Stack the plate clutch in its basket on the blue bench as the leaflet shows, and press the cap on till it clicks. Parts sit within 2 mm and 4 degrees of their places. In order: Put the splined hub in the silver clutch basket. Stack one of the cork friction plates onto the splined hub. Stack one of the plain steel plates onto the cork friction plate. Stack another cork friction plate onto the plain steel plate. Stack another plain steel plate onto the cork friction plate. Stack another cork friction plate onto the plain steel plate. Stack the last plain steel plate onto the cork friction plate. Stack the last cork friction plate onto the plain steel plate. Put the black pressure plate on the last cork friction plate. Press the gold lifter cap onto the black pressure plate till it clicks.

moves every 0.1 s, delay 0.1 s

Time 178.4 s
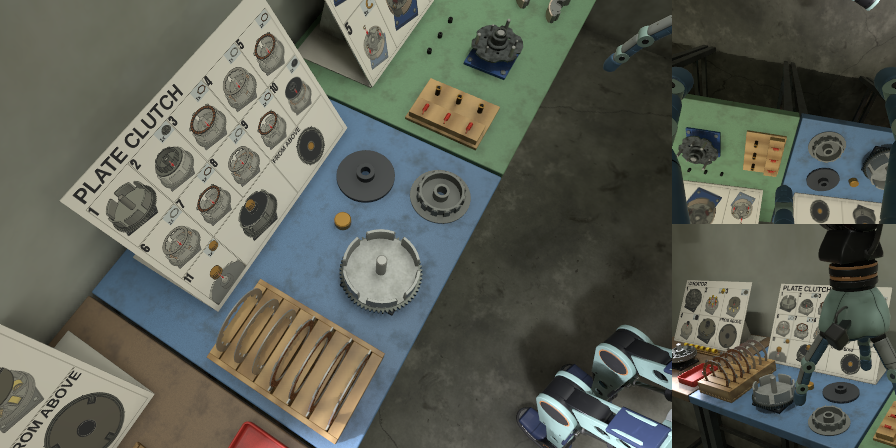C565 R603620355500600500423500437142t500418647i571541647m429541647e637517286

hold
B501502500
B505506500
B510513500
B515519500
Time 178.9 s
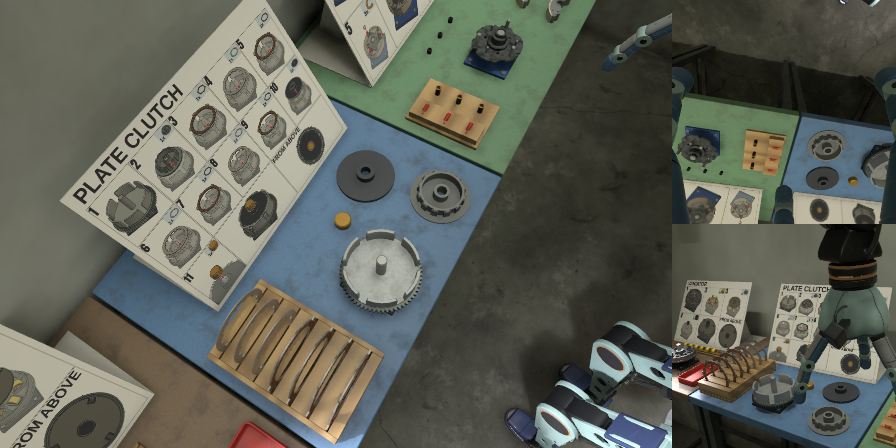C565 R601620355500600500423500437142t500418647i571541647m429541647e634517285

B520524500
B523529500
B526532501
B527534501
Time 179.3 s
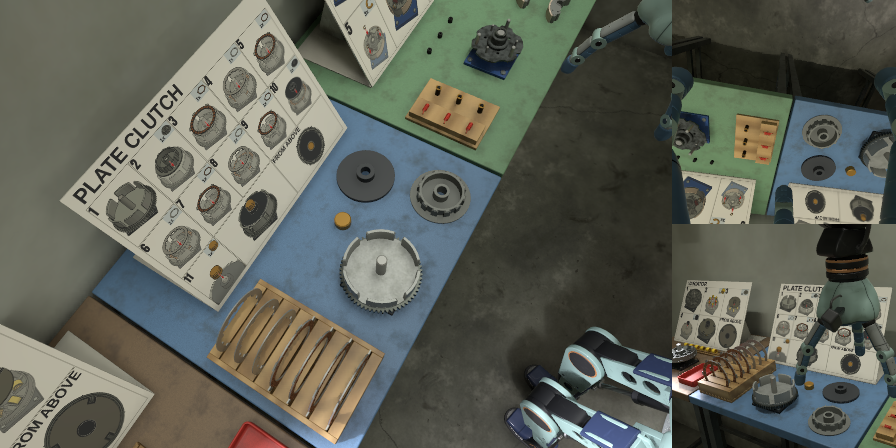C565 R585620355500600500423500437142t500418647i571541647m429541647e618517285

B528534500
B527534500
B526533500
B524530501
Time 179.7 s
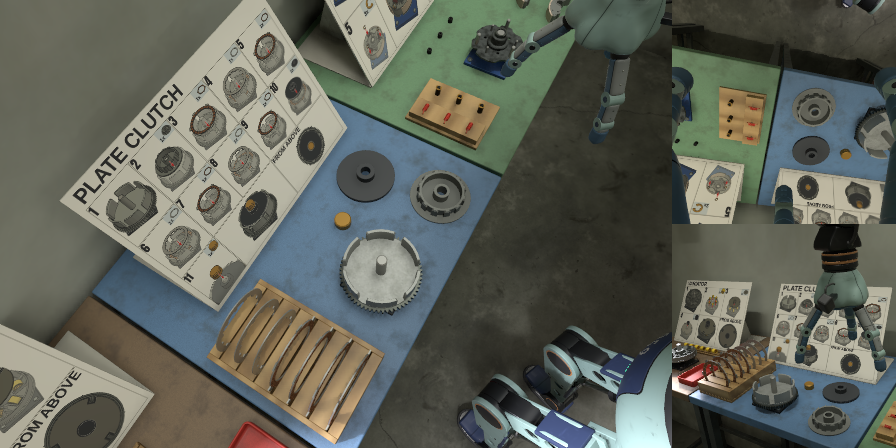C565 R565620354500600500423500437142t500418647i571541647m429541647e599517285

B521526501
B517521500
B512515500
B507509500
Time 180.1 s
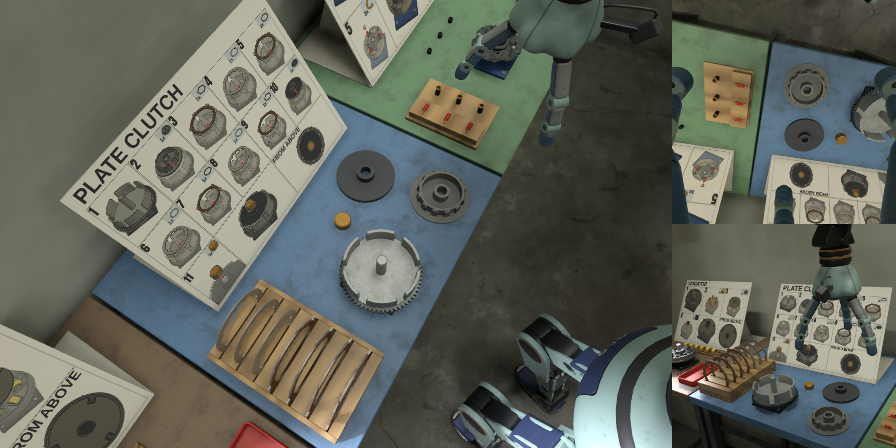C565 R552620354500600500423500436142t500418647i571541647m429541647e586517285

hold
hold
hold
hold
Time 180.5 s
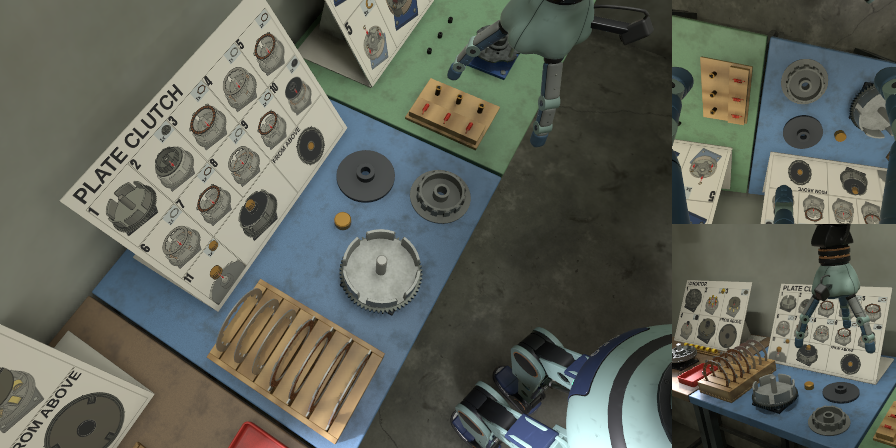C565 R552620354500600500423500436142t500418647i571541647m429541647e586517285

hold
R497506499t500507500i494497500m506497500
R495514498t500512500i490494500m510494500
R493523497t500511500i490494500m510494500
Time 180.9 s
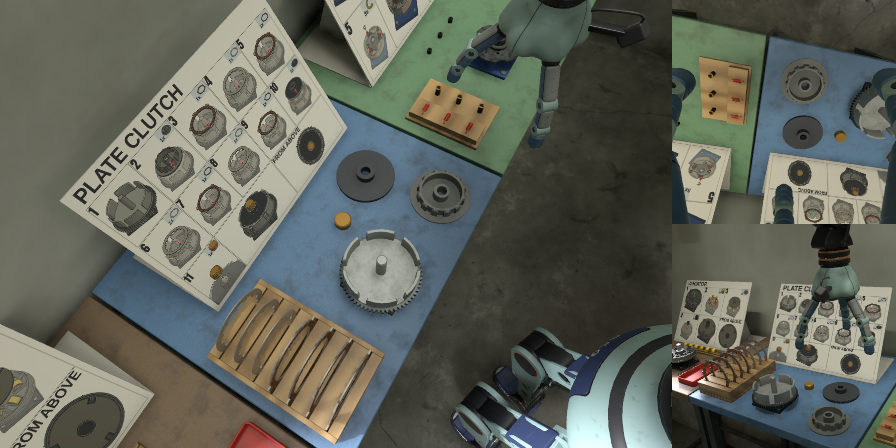C565 R551623354500600500423500436134t500425647i565538647m435538647e585517286

R491529496t500509499i491495499m509495499
R488534495t500506500i491495500m509495500
R486536494t500505500i497498500m503498500
R486538493t500505500i496498500m504498500
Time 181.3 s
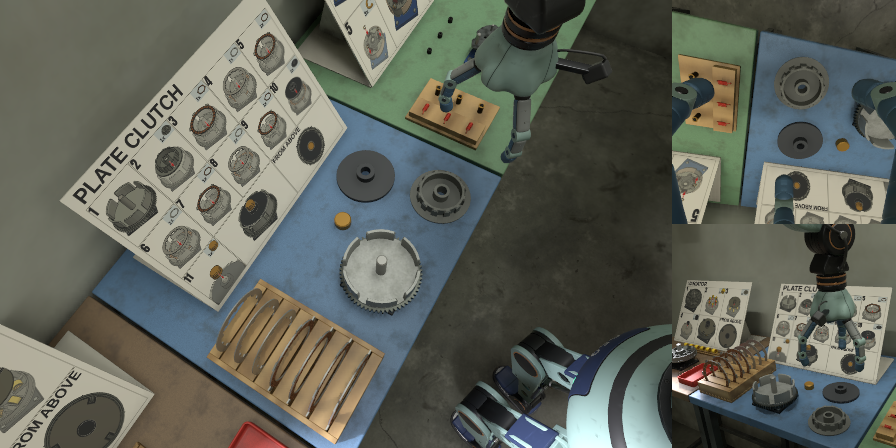C565 R546637352500600500423500436112t500435647i555532647m445532647e579521293

R485537493t500498500i495497500m505497500
R485538493t500509501i481489499m519489499
R486538494t500503500i499499500m501499500
R488533495t500508500i495497500m505497500
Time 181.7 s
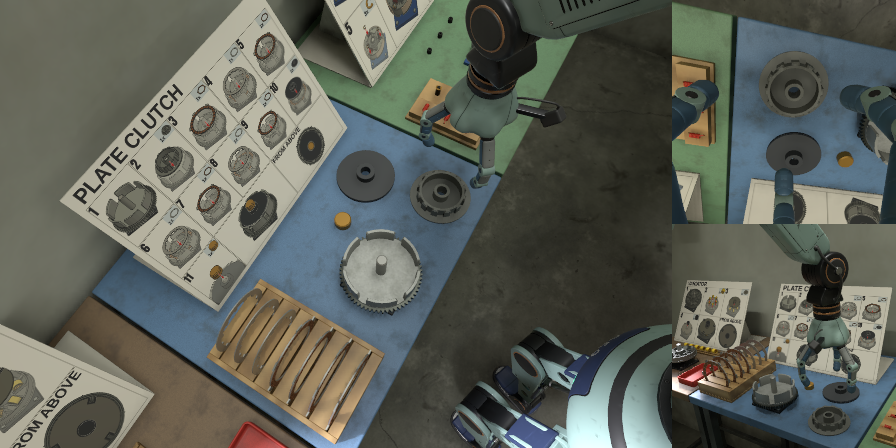C565 R539654349500600500423500436090t500441647i544525647m456525647e572527301

R491526497t500499499i509505500m491505500
R493520497
R495514497
R497507498
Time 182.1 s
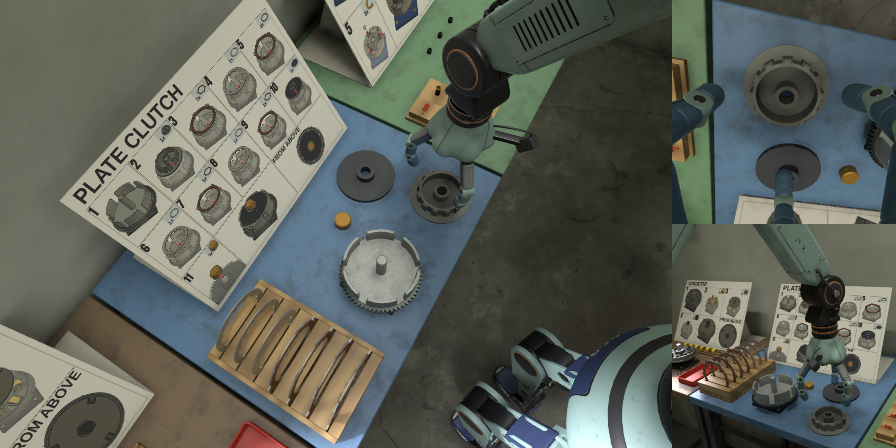C565 R536663348500600500423500436102t500441647i551529647m449529647e567531304

R499502500
hold
hold
R501503500t500503500
R501508500t500507500i495497500m505497500
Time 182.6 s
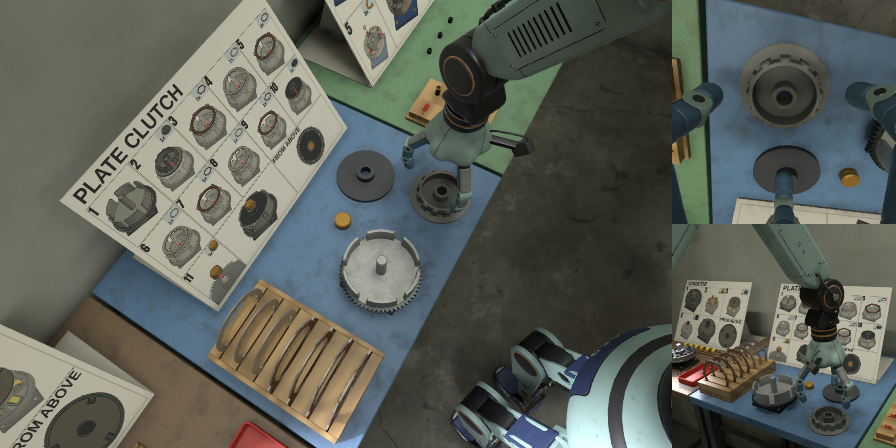C565 R536665348500600500423500436104t500441646i552530647m448530647e566532306

R501513500t500502500i497499500m503499500
R501516500t500505500i494496500m506496500
R501519501501501500500t500498500i501500500m500501500
R501521501i501500500m499500500
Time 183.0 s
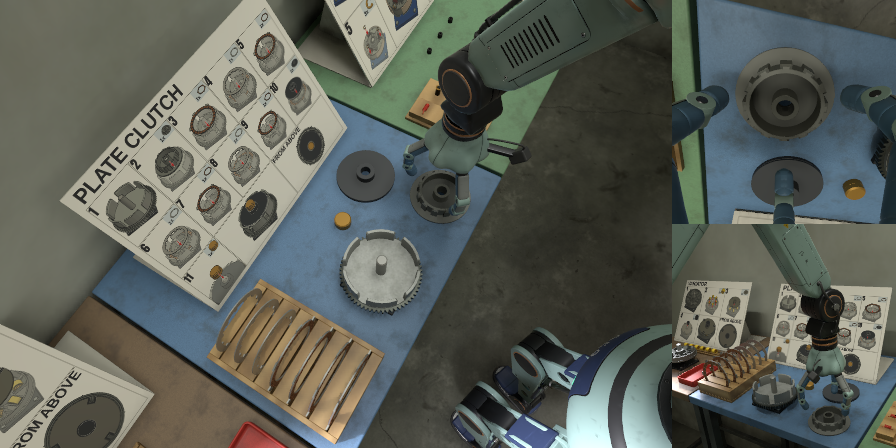C565 R536671348500600500422500437093t500446647i548527647m452527647e564536309

R501520500m498501500
R500516500i501501500
R500511500
R499508500
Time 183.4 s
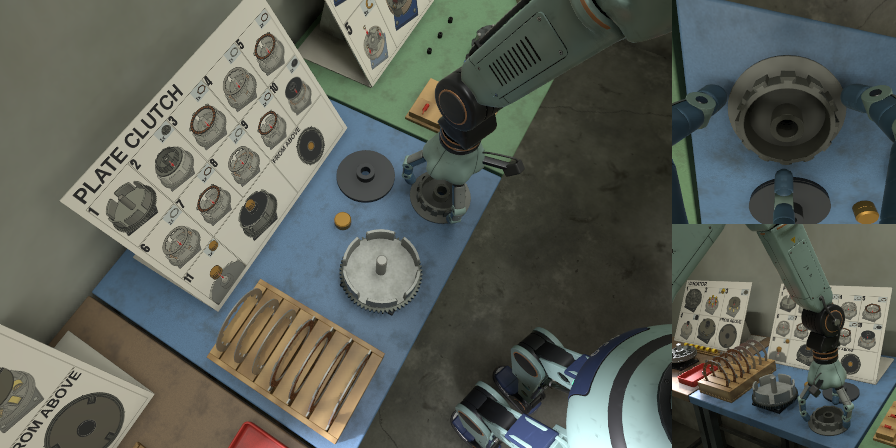C565 R536678348500600501422501437098t500443647i549528647m451528647e562540312

R500504500
hold
R500500500
hold
Rt500505500i496498500m504498500
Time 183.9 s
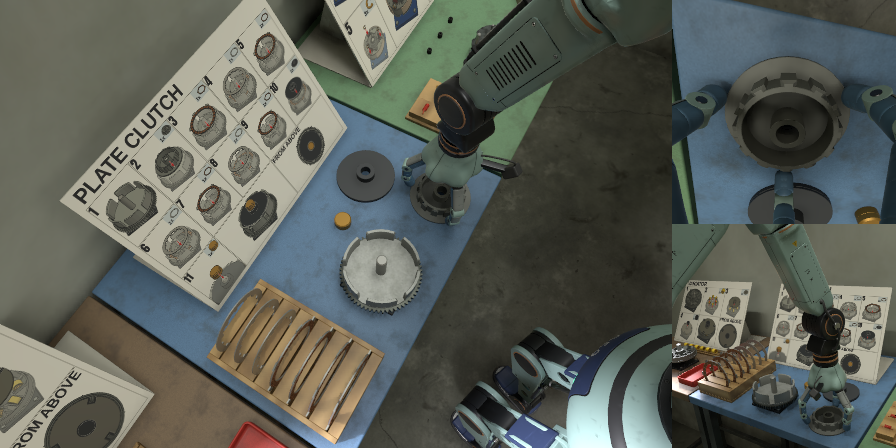C565 R536680348500600501422501437098t500443647i550529647m451528647e561541313

hold
Ri496498500m504498500
Rt500502500i496498500m504498500
Rt500502500i496498500m504498500
Rt500504500i496498500m504497500
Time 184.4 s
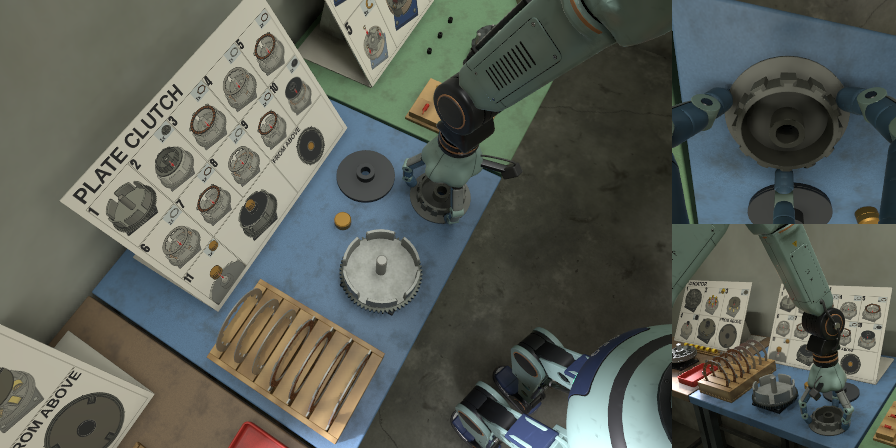C565 R536680348500600501422501437088t500448647i545526647m455526647e561541313

Rt500505500i501500500m504497500
Rt500505500i501500500m500499500
Rt500501500
Rt500508499i488493499m511494498
Rt500517497i477487496m523487495
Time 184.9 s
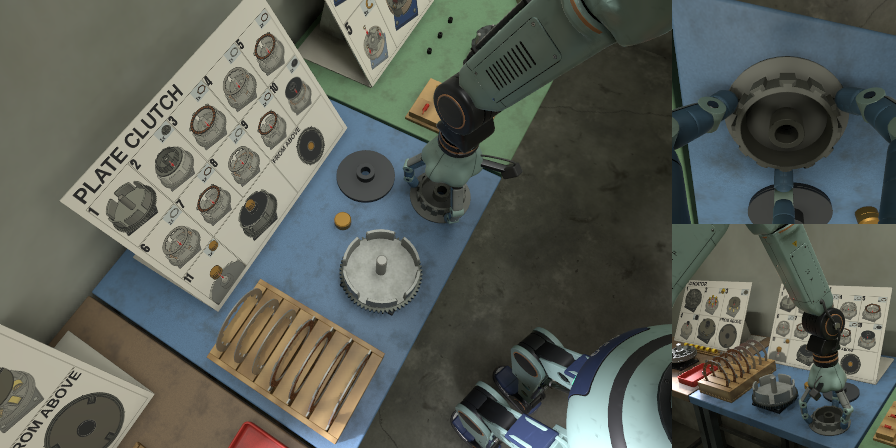C565 R536680348500600501422501437080t500453646i543525647m459524646e561541313

Rt500524495i469482492m531483491
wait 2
R501493500i471484492
R501484500
R500475499
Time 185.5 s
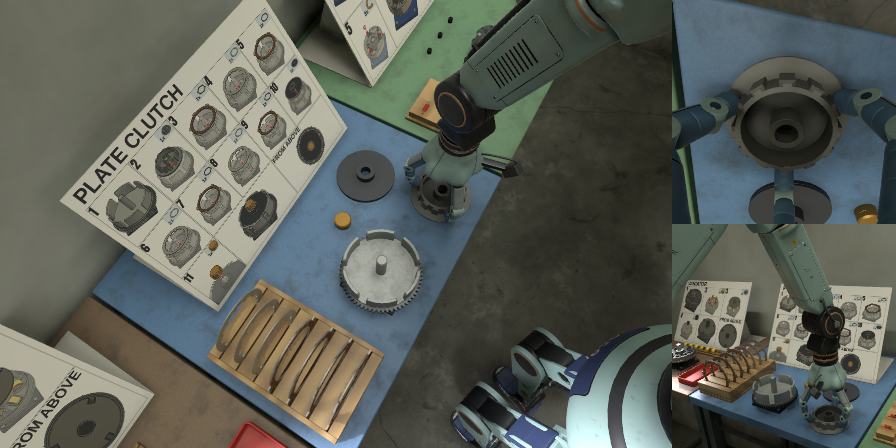C565 R536677348500600501422501437079t500454646i543524647m459524646e562539312

R499468499
R496465495500499500500
R492467489499497500500
R487473481499495500500
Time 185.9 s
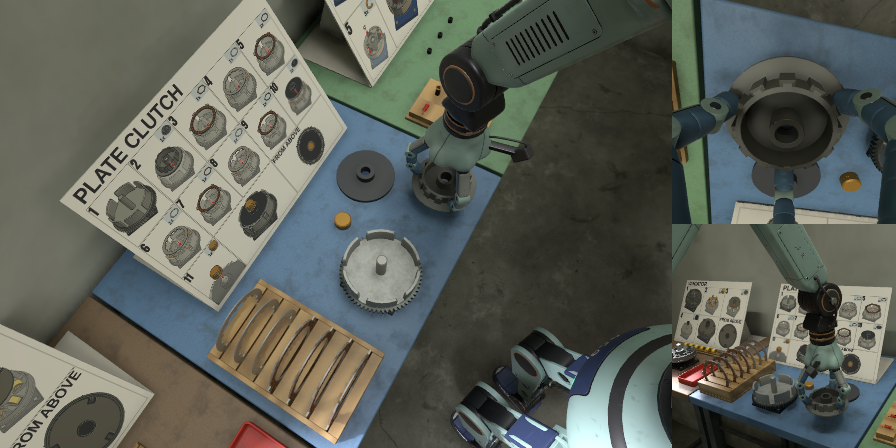C565 R534662346500600501423500436079t500454646i543525647m459524646e567531303

R482479475500493500500
R479485470500491500500
R477489467500490500500
R477492467499491500500
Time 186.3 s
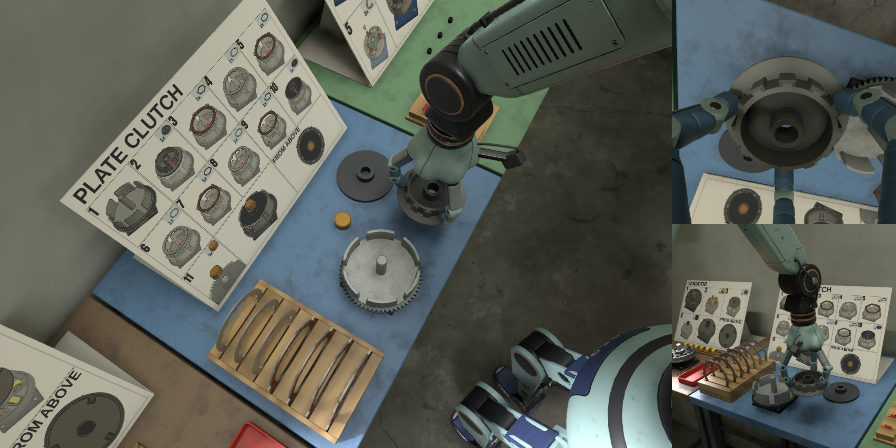C565 R525655334500600501432501427079t500454646i543525647m459524646e566526295

R476493467499491500500
R476497467499491500500
R477502467500491500500
R479506471500493500500
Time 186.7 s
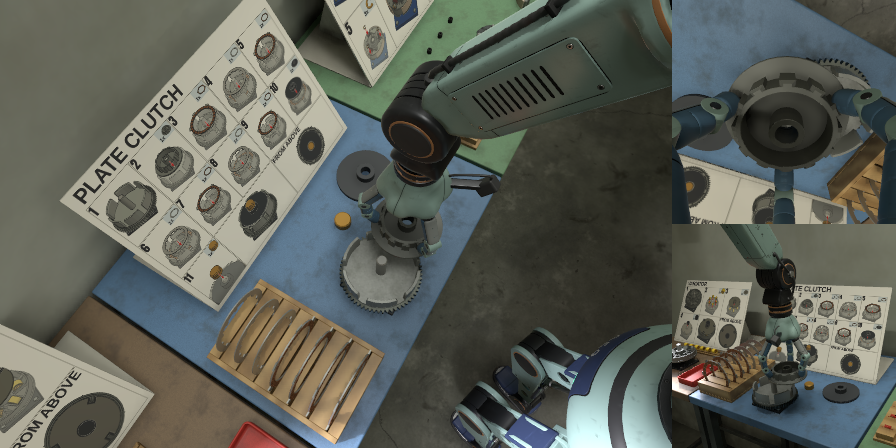C565 R514654320500600501443501418079t500454646i543525647m459524646e562526289

R483508476499495501500
R487507483499496501500i470484492m528483492
R491504488
R495502493500499500500
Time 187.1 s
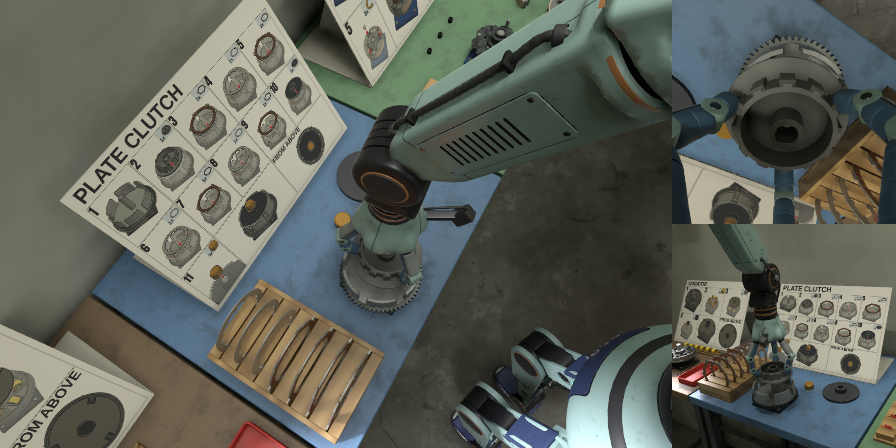C565 R508657312500600501448501415079t500454646i543525647m459523646e558527287

hold
hold
hold
hold
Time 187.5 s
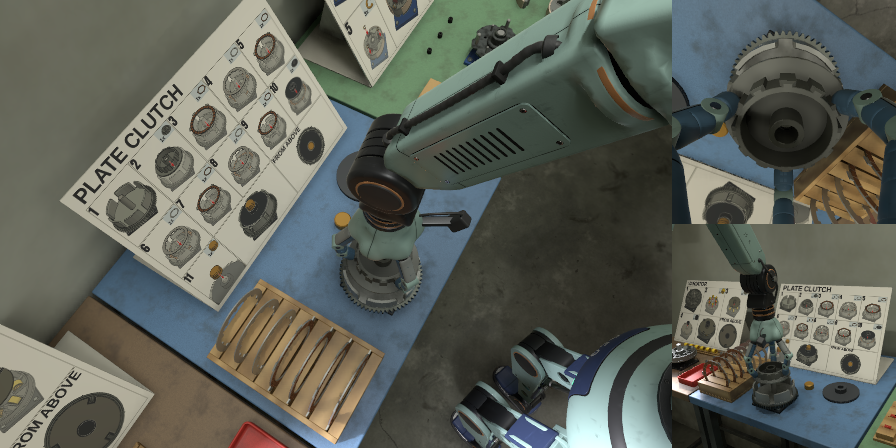C565 R508658311500600501448501415079t500454646i543525647m459523646e558528287

R500500501
R500501501
R499503501499499500500
R499504501
R499504500
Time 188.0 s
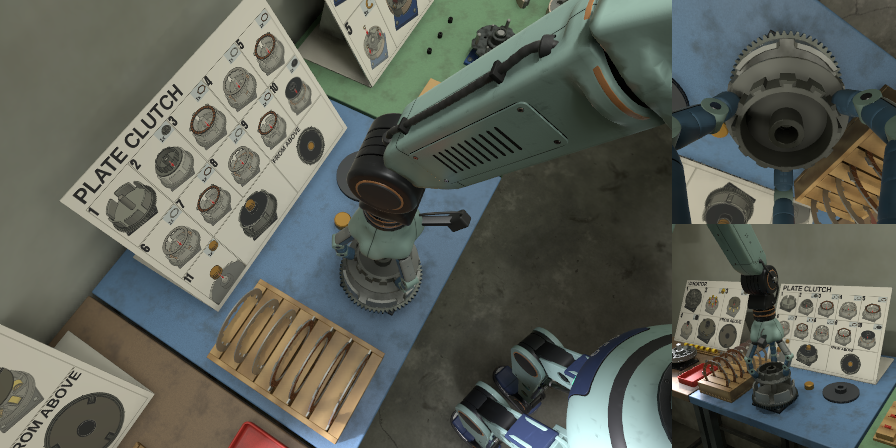C565 R507659311500600500449500414079t500454646i543525647m459523646e557529288

R500504500
R500504500
R500503500
R500502500
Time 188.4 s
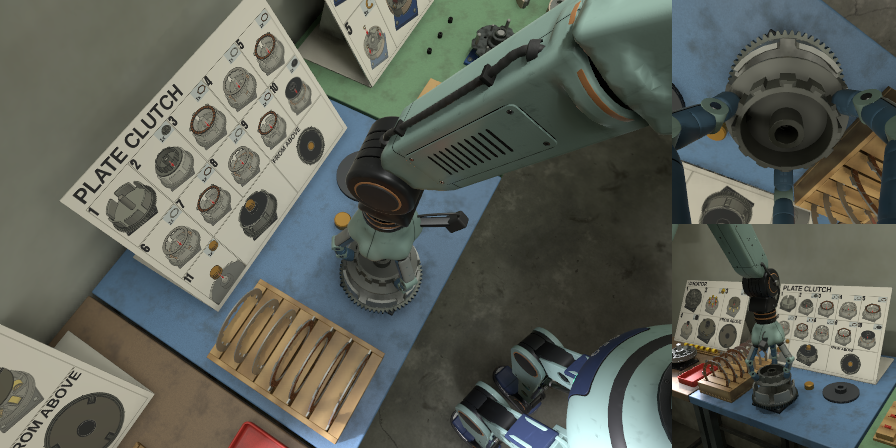C565 R507661311500600500449500414079t500454646i543525647m459523646e556529289

hold
hold
R500500500
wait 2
R501501500
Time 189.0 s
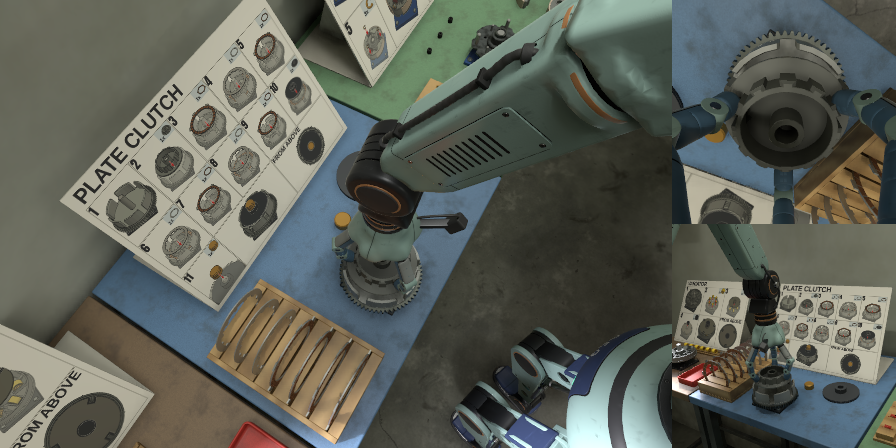C565 R507661311500600500449500414079t500454646i543525647m459523646e555530289

R501503500
R500505500
R500507500
R500509500
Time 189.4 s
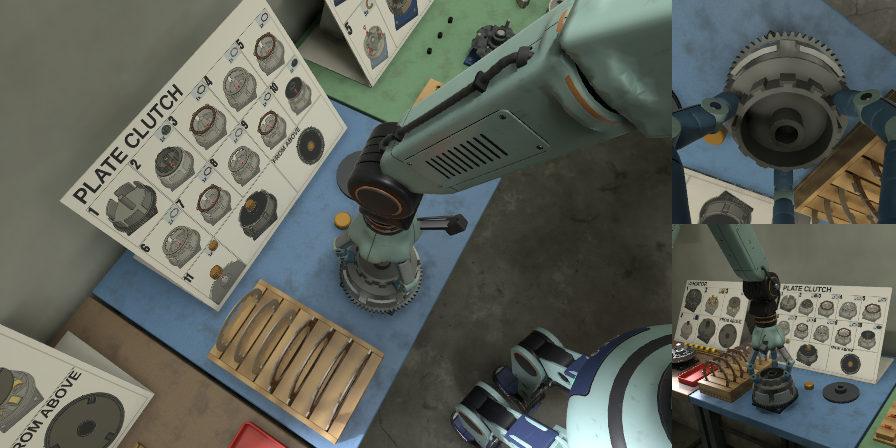C565 R507663311500600500449500414079t500454646i542525647m459523646e554531289

R501509500
R500508500
R500507499m530484491
R500505499
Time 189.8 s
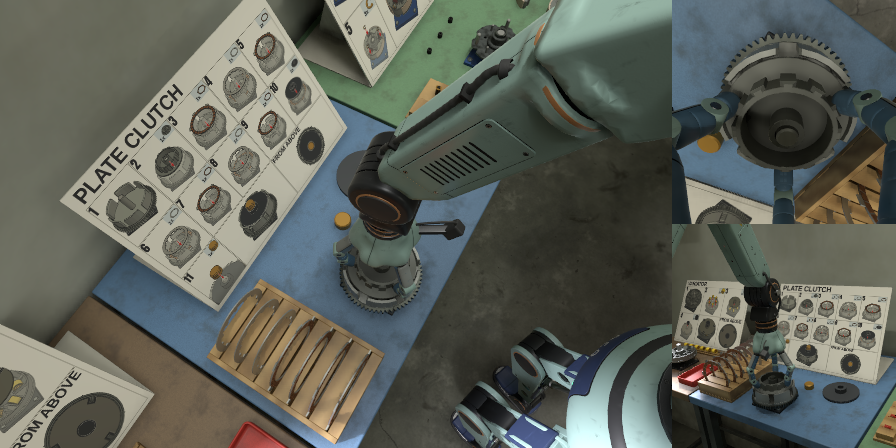C565 R507667311500600500449500414079t500454646i542525647m459523646e552533291

R500503500
R500502500
hold
hold
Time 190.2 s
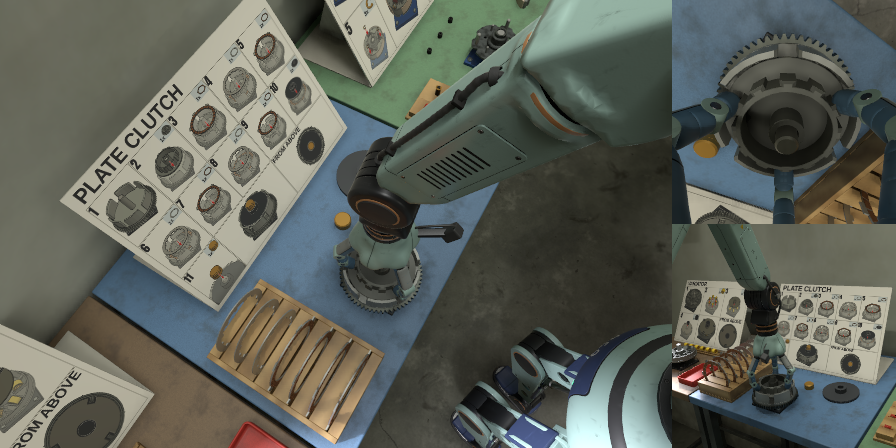C565 R507669311500600500449500414079t500454646i543525647m459523646e551533291

hold
Rt500511498i485491497m515491497
Rt500499500i500500501m500500501
Rt500498500i502501500m498501500
Rt500496500i503502500m497502500
Rt500493500i505503500m495503500
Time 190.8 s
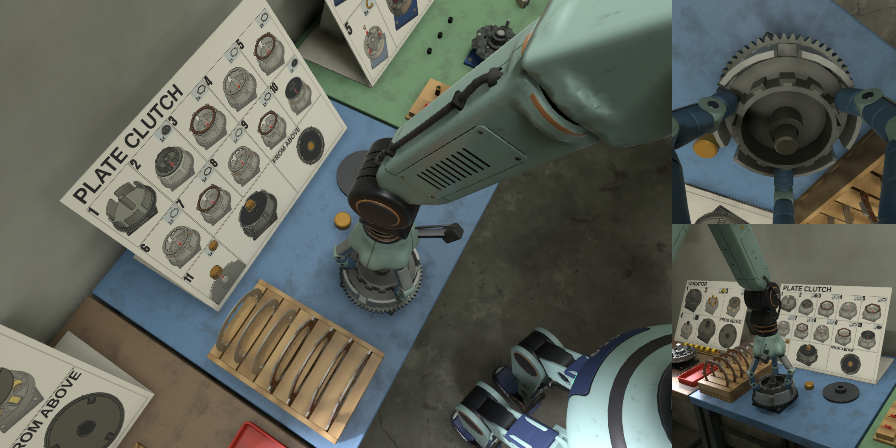C565 R507668311500600500449500414084t500452647i545526647m457525647e551533291

Ri503502500m496503500
Rt500496500i501501500
hold
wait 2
R500492500
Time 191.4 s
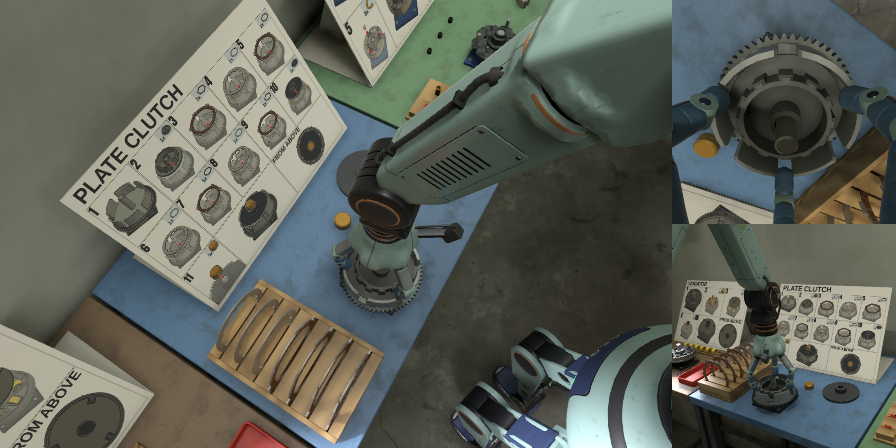C565 R507668311500600500449500414093t500446647i547528647m453527647e551533291

R500484500t500506500i496497500m505497500
R500478498500502500500t500512500i491494500m510494500
R499474496500505500500t500512500i491494500m510494500
R498471492500509500500t500512500i490494500m510494500
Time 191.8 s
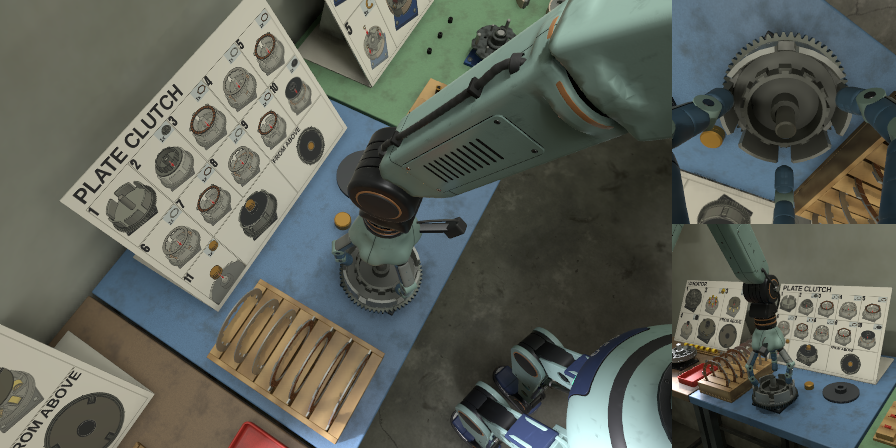C565 R507661311500600500447500415079t500454647i542524647m459524647e556529288

R497469489500512500500t500512500i489494500m510494500
R496472486500514499500t500512500i489494500m511494500
R495477483500517499500t500512500i489494500m511494500
R495482482500518500500t500512500i488493500m511494500
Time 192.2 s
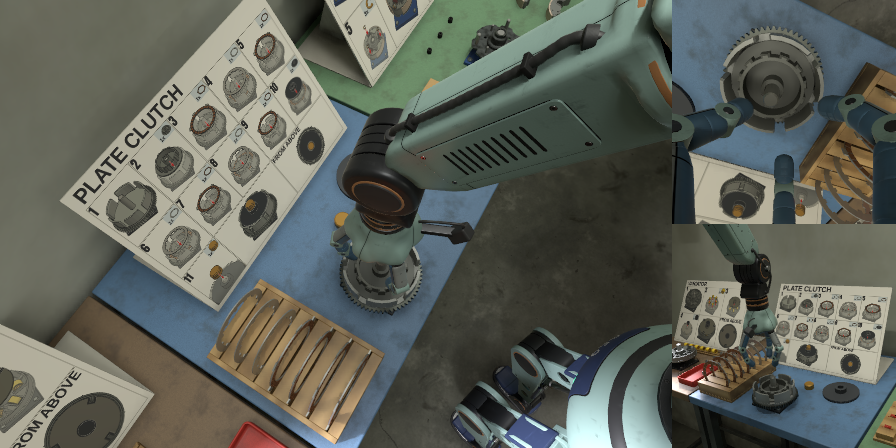C565 R506648305500600501432501427051t500468647i530517647m471517647e563523282

R496486482500518500500t500510500i488493500m511494500
R496492482500518500500t500506498i491495497m508495497
R494496482499518500500t500503500i495497499m504497499
R494498482499518500500t500506498i492495496m507495497
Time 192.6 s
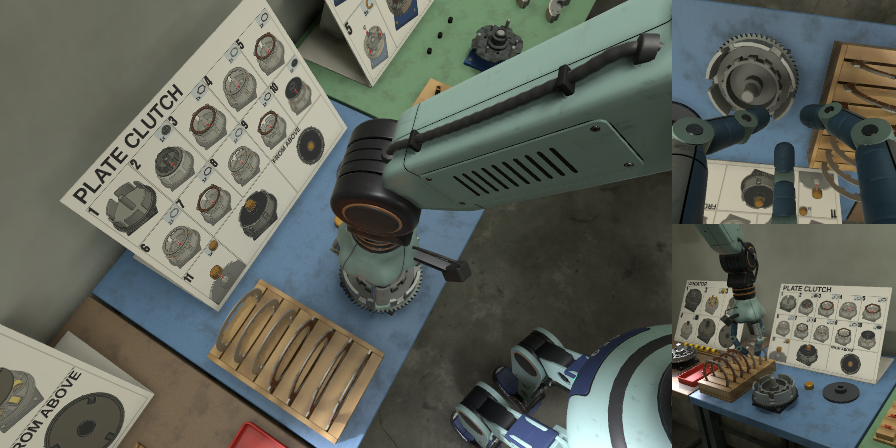C565 R503643298500600501414501449025t500479646i518510646m483510646e564522278

R495500481500518500500t500513495i485491492m515491493
R495501481500518500500t500502499i497498499m503499499
R495501481499518500500t500495502i506504503m495503503
R495501481499518500500
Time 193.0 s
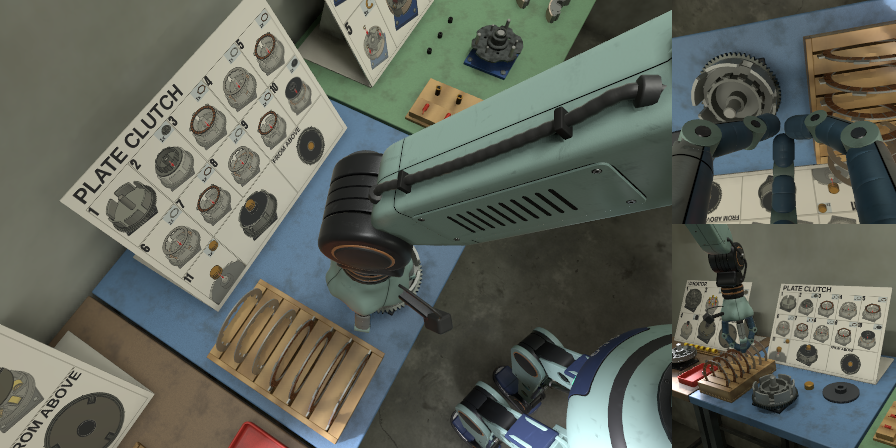C565 R501643289501600501403501474007t500487644i509505642m491505642e563522276

R495500482500518501500t500496502i506504503
R496499482500518501500
R496499481500518500500
R495499481500518500500
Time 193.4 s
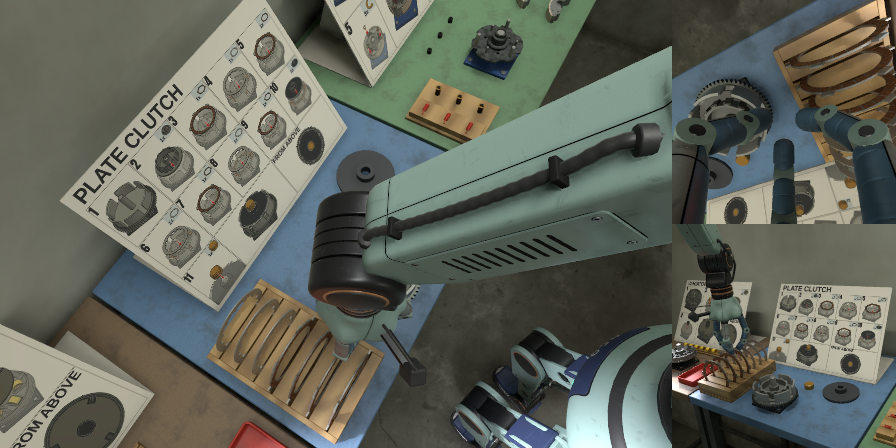C565 R498643281500600501400500502023t500480646i517510646m483509647e562522273

R494500481500518500500
R495500481499518500500
R495501482499517500500
R495502483500517500500
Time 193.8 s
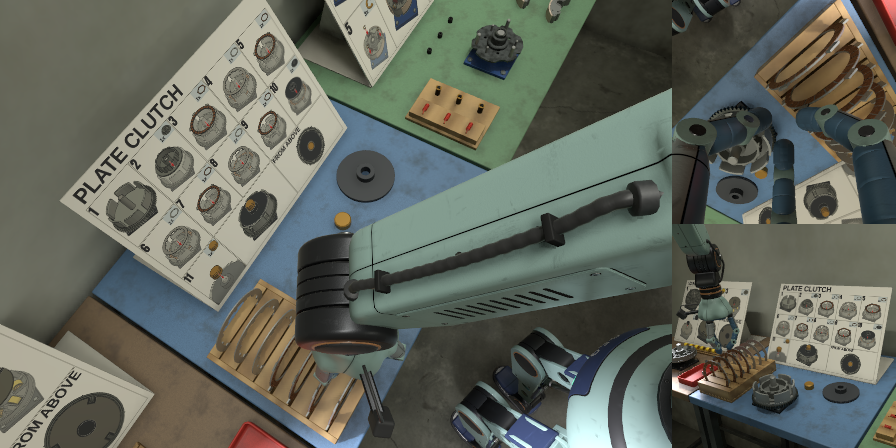C565 R496643273500600501404500529023t500480646i517510646m483509647e560522271

R495503483500516501500
R496504486500513501500
R498506489499510500500
R499510494499506500500
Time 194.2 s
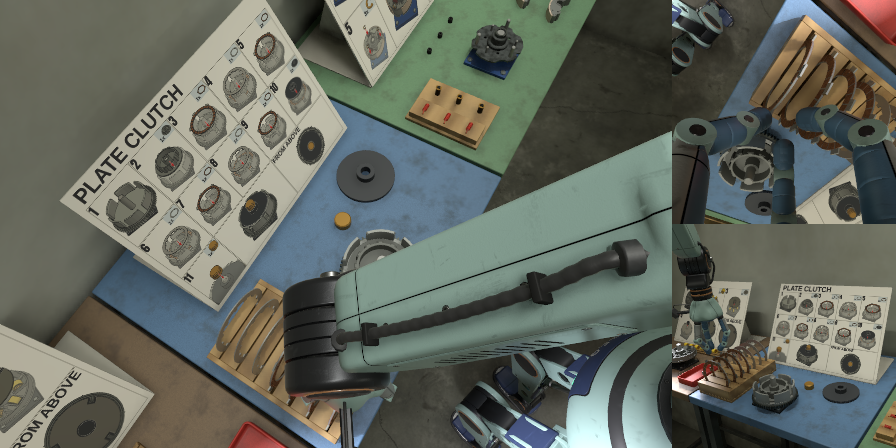C565 R494645266500600501413500549023t500480646i517510646m483509647e557523269

R499511498
R500507500
R500503500500500500500
hold
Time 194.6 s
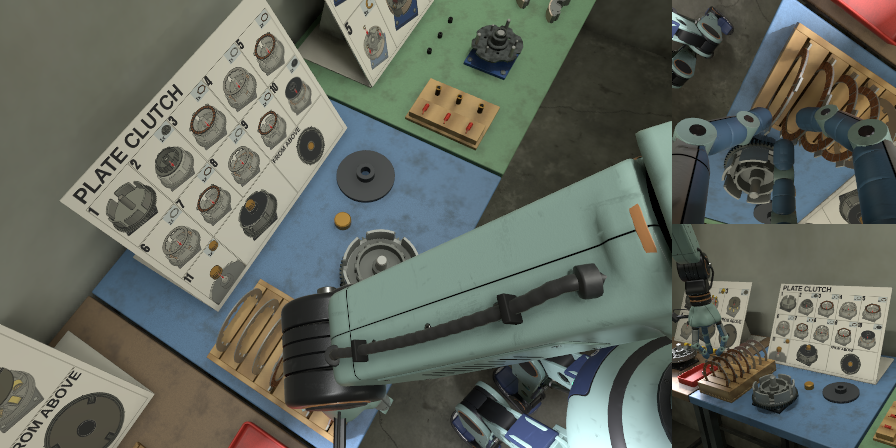C565 R493648265500600500415500552023t500480646i517510646m483509647e555524269

hold
R500502500
R500505500
R499509500
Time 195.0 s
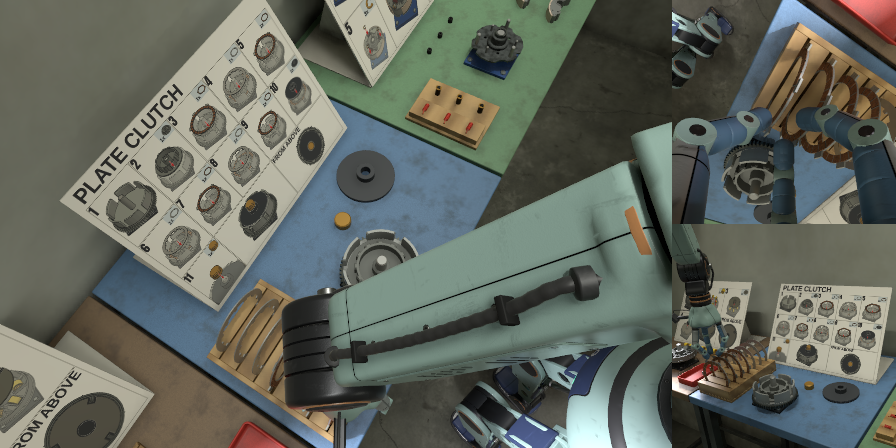C565 R493649265500600500415500552023t500480646i517510646m483509647e555525269

R498511500
R499511500
R500510500
R500508500
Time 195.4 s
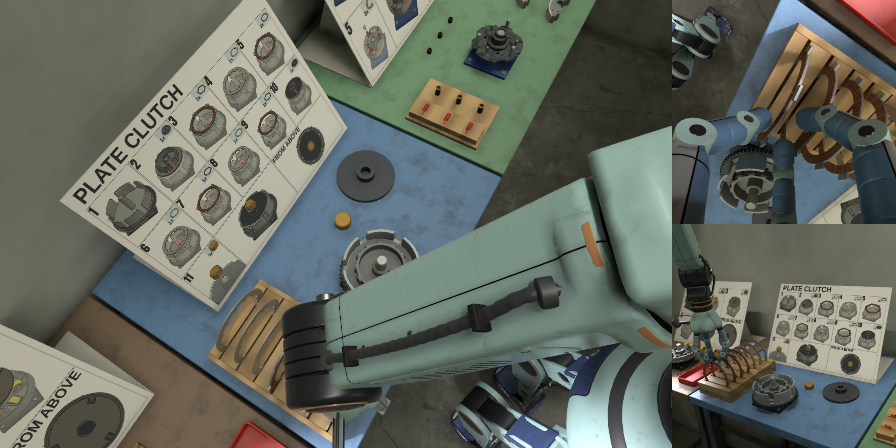C565 R493653265500600500415500552023t500480646i517510646m483509647e552527269

R500506500
hold
R501501500
hold
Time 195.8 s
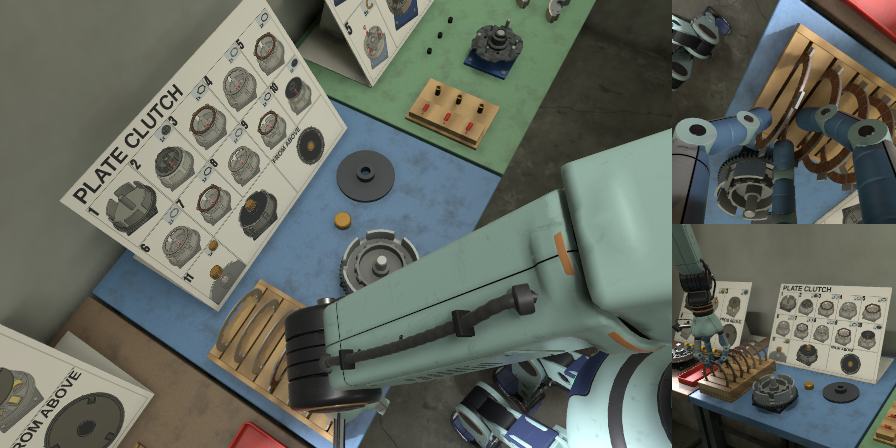C565 R493656265500600500415500552023t500480646i517510646m483509647e550528269

hold
Rt500505500i496498500m504498500
hold
Rt500505500i496497500m504498500
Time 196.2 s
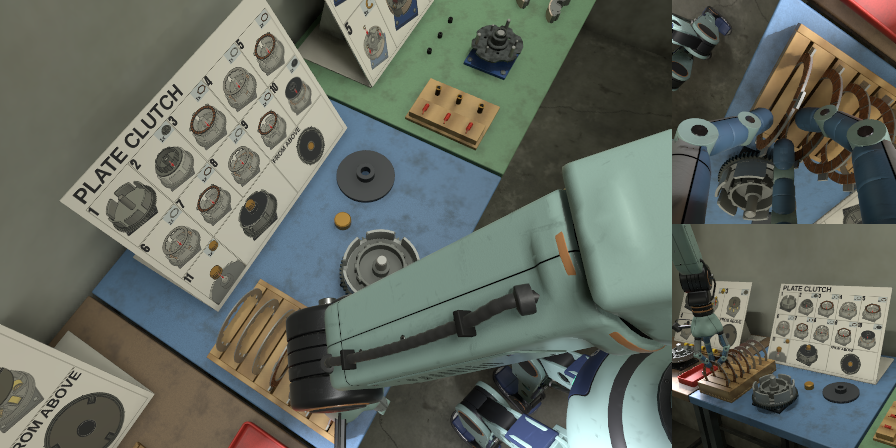C565 R493656265500600500415500552017t500484646i515509647m486508647e550528269

Rt500505500i496497500m505497500
Rt500505500i496497500
Rt500505500i496498500m505497500
Rt500505500i495498500m505497500
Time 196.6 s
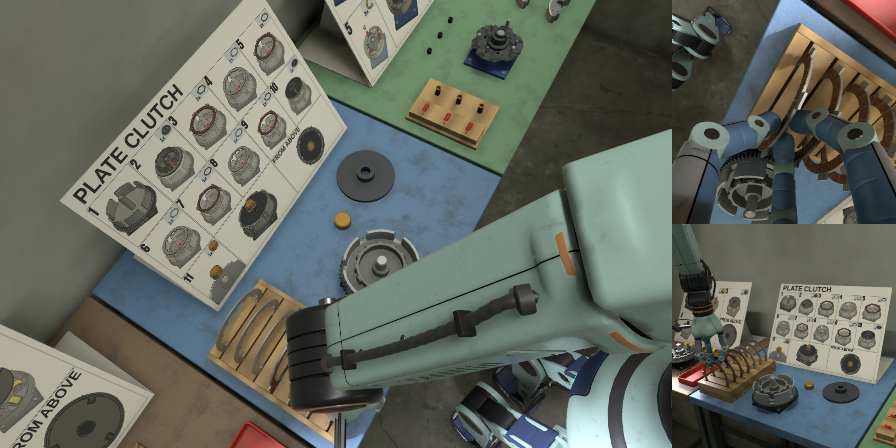C565 R493656265500600500415500552007t500489647i511506647m490506647e550528269

Rt500499500i495497500m501499500
Ri495496499
Rt500503498i498498498m503497498
Rt500515493i486491490m516490490
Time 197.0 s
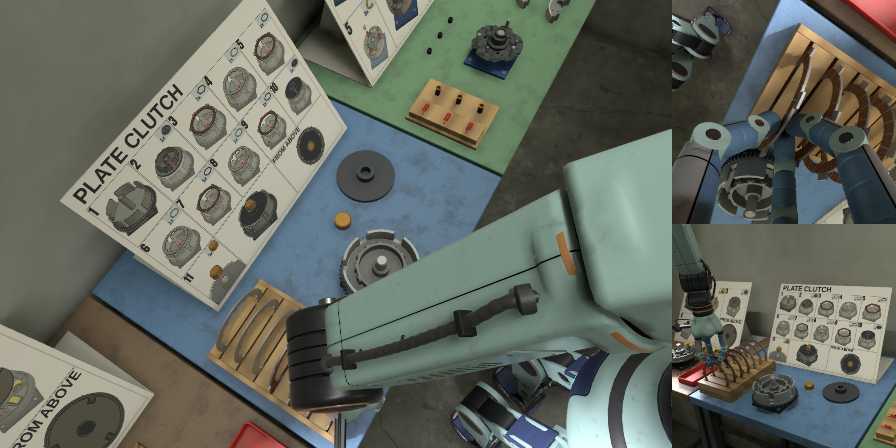C565 R493656265500600500415500552004t500488647i507505647m491505647e550528269

Rt500525486i475485479m528484478
Rt500530479i468481469m533480468
Rt500529480i470480470m531480469
Ri472481471
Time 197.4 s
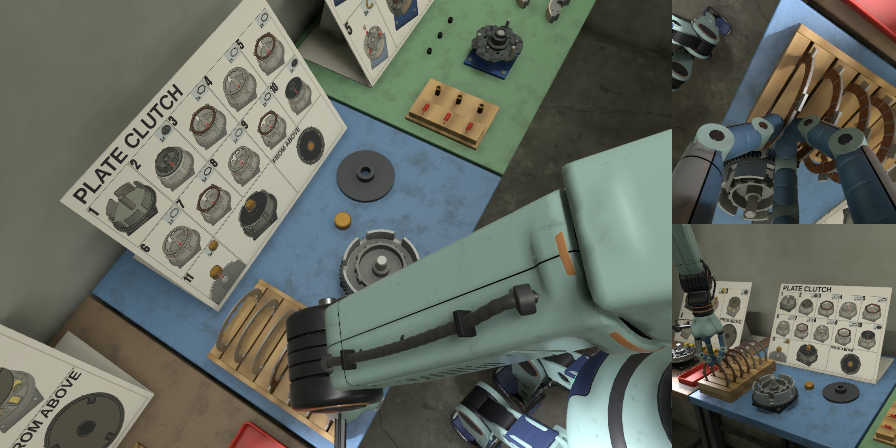C565 R493656265500600500415500552000t500492646i503504644m496504645e550528269

Ri472481472
hold
R499499500
R499494500
R500487499
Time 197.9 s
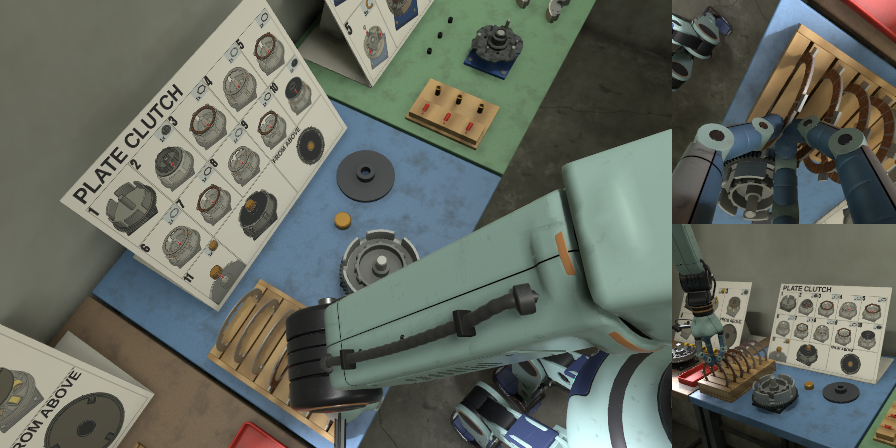C565 R493655265500600500415500552000t500492646i503504644m496504645e551527269

R500479499
R500473500
R501471503499502500500
R503472507497504500500m530481470
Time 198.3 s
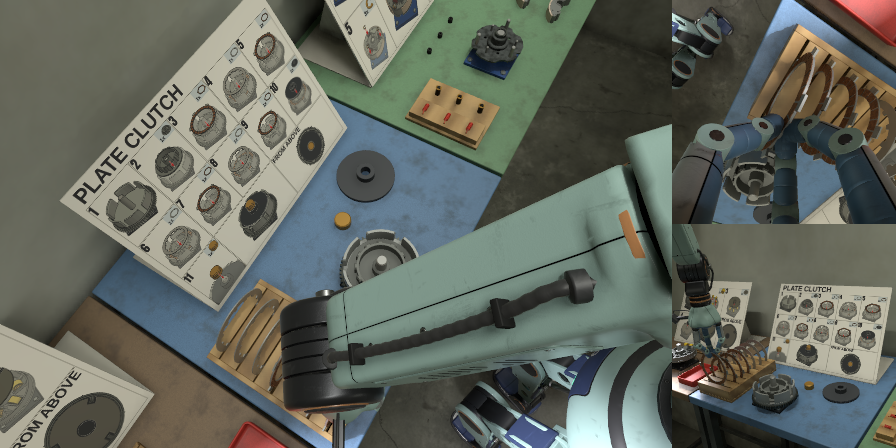C565 R493645265500600500415500553000t500492646i503504644m496504645e558523269

R506477514494506500500
R510483520491509499500
R513489525489511499500
R515492528488513500500
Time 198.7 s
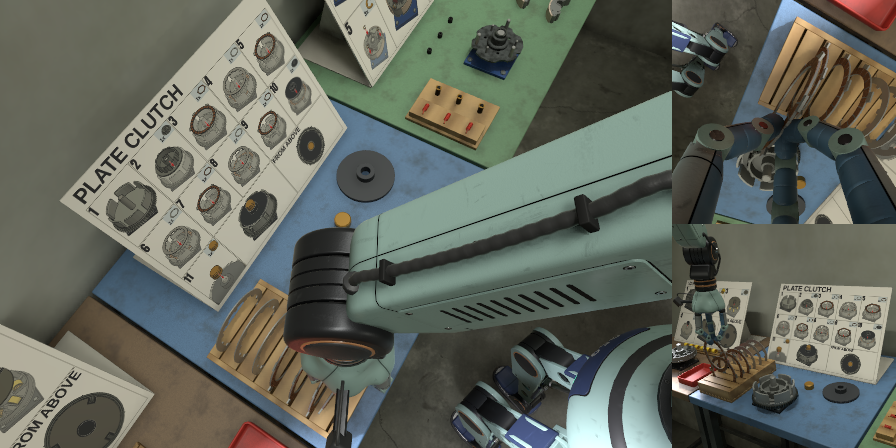C565 R497636272499599490421506561000t500491646i502504644m496504645e566520273

R516493529488513500500
R517493529488513499500
R514495527488513499500
R512498523488512499500
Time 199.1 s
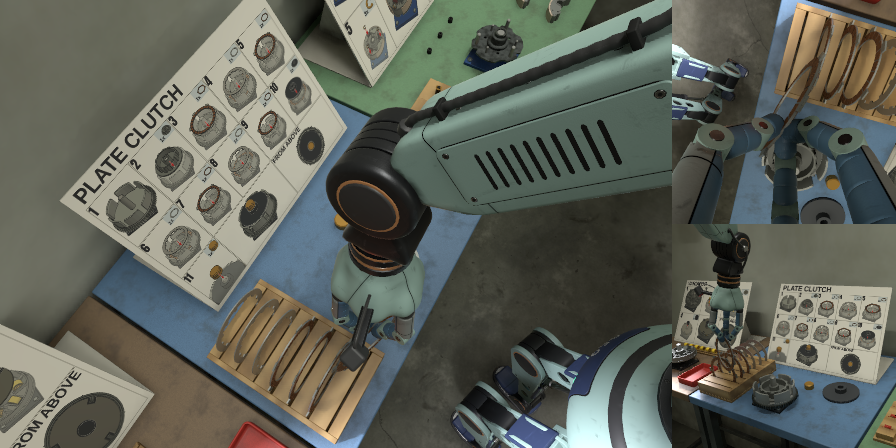C565 R504633283495596472435518574000t500491646i502504644m496504645e571519278

R509502520488512499500
R507504517488513499500
R507506516488513500500
R507508515488513500500
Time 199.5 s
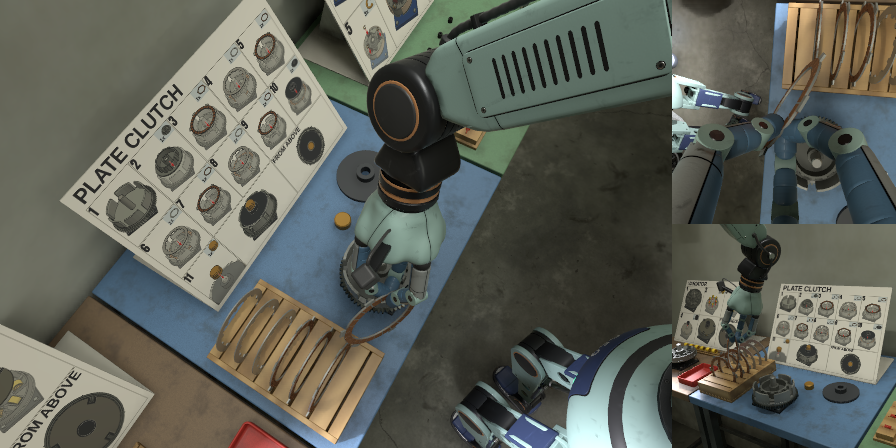C565 R508634291488589456450533580000t500491646i502504644m496504645e570521285

R506508514488513499500
R506508513488513499500
R506508513488513500500
R505508513487513500500
